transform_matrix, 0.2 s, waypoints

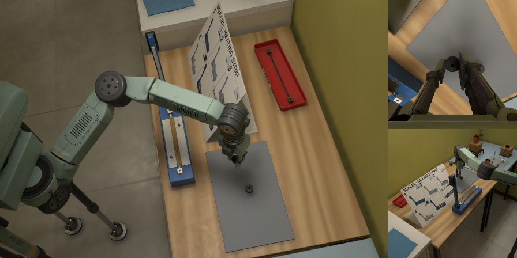R 748 251 102, 0 0 -100, 94 -35 0, 24. Base. Camera 884 -335 1351, -20 46 -86, 97 21 -12
matrix: 0.347 0.938 0.005 0.748 0.938 -0.347 0.001 0.251 0.003 0.004 -1.000 0.102; gripper: 0.024
base: 0.000 0.000 0.000

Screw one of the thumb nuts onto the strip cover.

matrix: 0.191 0.982 -0.003 0.721 0.982 -0.191 -0.004 0.257 -0.005 -0.003 -1.000 0.110; gripper: 0.000
